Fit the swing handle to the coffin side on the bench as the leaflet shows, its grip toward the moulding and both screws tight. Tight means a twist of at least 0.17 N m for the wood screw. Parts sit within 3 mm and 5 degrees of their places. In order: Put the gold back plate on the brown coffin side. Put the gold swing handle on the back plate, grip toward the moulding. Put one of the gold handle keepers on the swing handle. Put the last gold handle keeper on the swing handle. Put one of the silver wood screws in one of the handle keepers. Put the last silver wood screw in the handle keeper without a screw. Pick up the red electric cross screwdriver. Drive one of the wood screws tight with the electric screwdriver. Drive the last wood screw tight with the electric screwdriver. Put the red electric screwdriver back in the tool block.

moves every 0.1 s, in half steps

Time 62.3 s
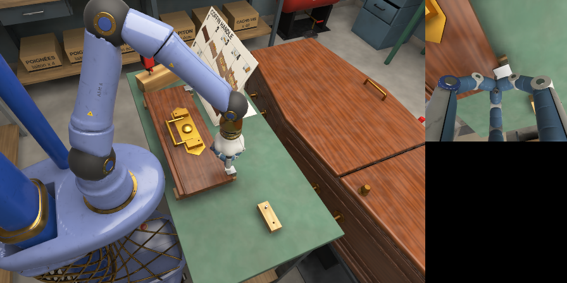C552 R515676372500600500585500447000t500491632i507504632m494503632e450567381

R433494586
R431496585499504502500
R431494585501504503500
R433494586502506501500e443494501
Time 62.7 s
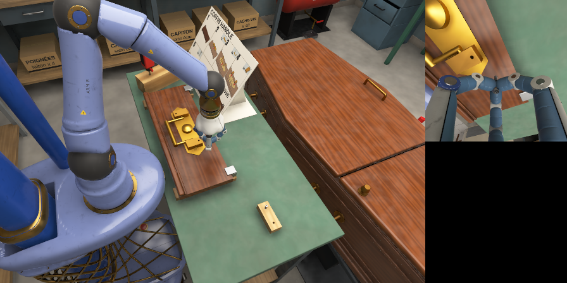C552 R500675390500600500583500445000t500491632i507504632m494503632e437564381

R433492586
R433492586499504502500
R433492586501504503500
R433492586502504501500
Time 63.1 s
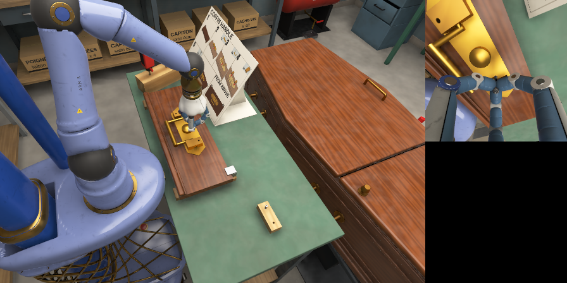C552 R486673408500600500581500442000t500491632i507504632m494503632e426564382

R431494583502504501500
R432496581e456514520
R440504577501504503500
R447510567
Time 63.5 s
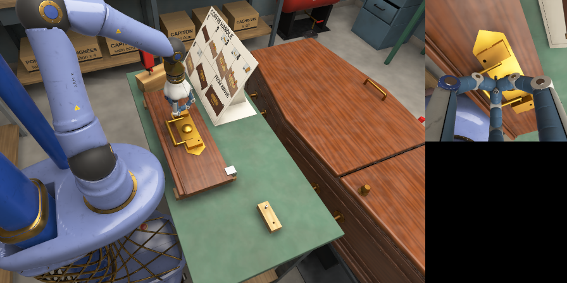C552 R473673424500600500580500439000t500491632i507504632m494503632e416567386

R468520540t500502498i497498498m503500498
R487524515
R499516502
hold
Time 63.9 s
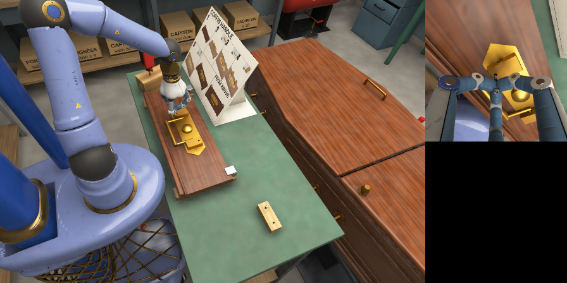C552 R470677428499600500580501439000t500491631i507504632m494503632e415569389

hold
hold
hold
R500504500
R500508500
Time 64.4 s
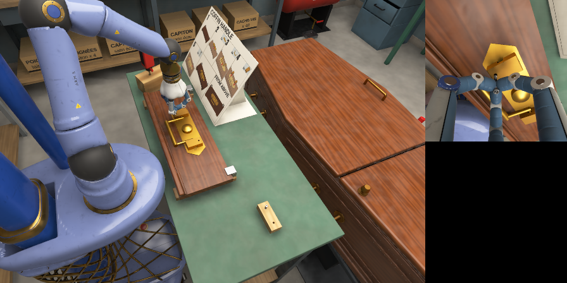C552 R470677428499600501580501439000t500491631i507504632m494503632e415569389

R501510498
R501508498
hold
R500502500
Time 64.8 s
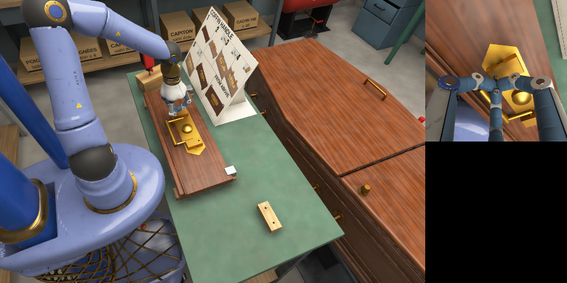C552 R470679428499600500580501440000t500491631i507504632m494503632e415569390

hold
hold
R502504501
R502510501
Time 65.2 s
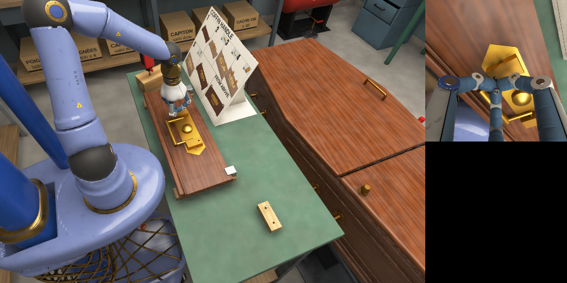C552 R470680428499600500580501440000t500491631i507504632m494503632e415570391

R500512500
R500512500
R500508500
hold
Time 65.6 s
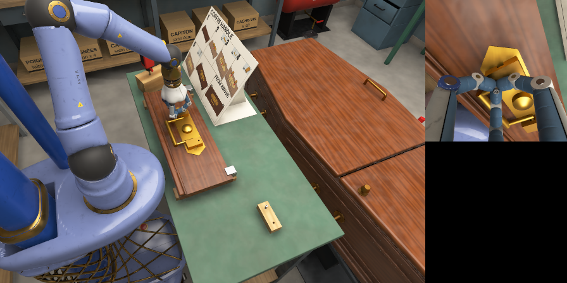C552 R470682428499600500580501439000t500491631i507504632m494503632e416571392

hold
hold
Rt500501500i498499499m502500499
Rt500499500i499500500m501500500
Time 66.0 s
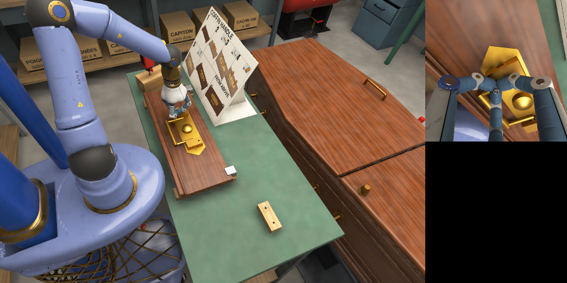C552 R470682428499600500580501440001t500491631i507505632m494503632e416571392

Ri501500500m499500500
Rt500498500i502501500m498501500
Rt500498500i502501500m497501500
Rt500497500i503502500m497502500
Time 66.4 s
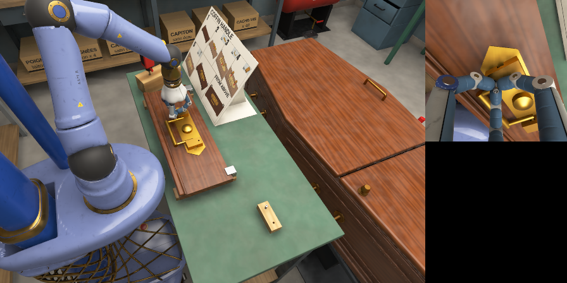C552 R470682428499600500580501440004t500489631i509505632m492504632e416571392

Rt500492500i508504500m491505500
Rt500493500i507504500m492505500
Rt500495501
Rt500498501
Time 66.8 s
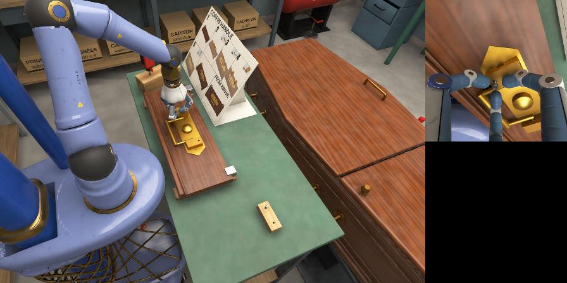C552 R470682428499600500580501440022t500481632i516509632m484509632e416571392

Rt500499501
Rm499501501
R501486498
R501464498
R514458481
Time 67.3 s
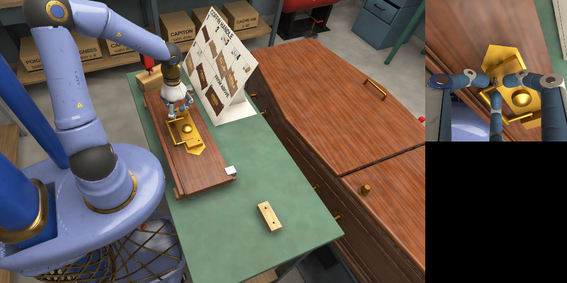C552 R470679428499600501580501440023t500480633i517509632m483510633e415569390

R538470453
R559486428
R567496421
R570502418e537494495
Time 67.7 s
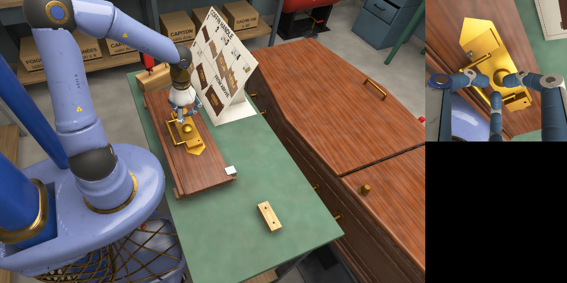C552 R481675415499600501580502440023t500480633i517509632m483510633e422565384

R570506418
R570508418
R572508418
R572508418
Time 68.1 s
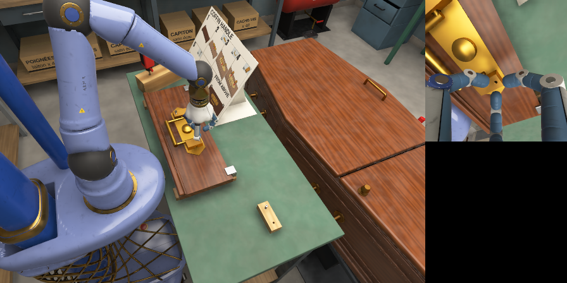C552 R495676398499600501580502440023t500480633i517509632m483510633e432565384

R570506418
R570506418
R569508417
R569510417
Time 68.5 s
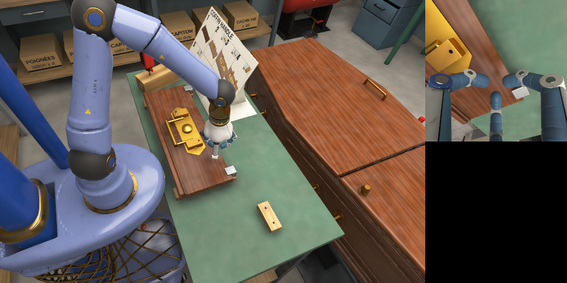C552 R510678381498600501580502440023t500480633i517509632m483510633e445567384

R569510417e566522504
R570508418
R570508419499500497500
R570508418
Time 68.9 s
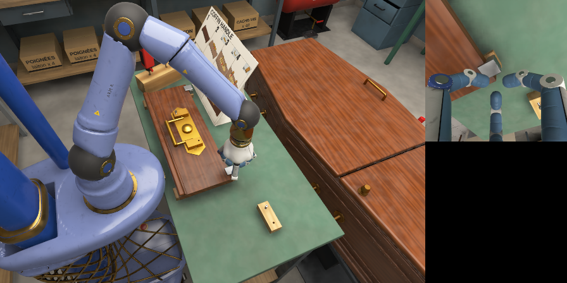C552 R525680364499600501580501440023t500480633i517509632m483510633e460572383

R569508417
R569508417
R566506418
R559506427e561536473
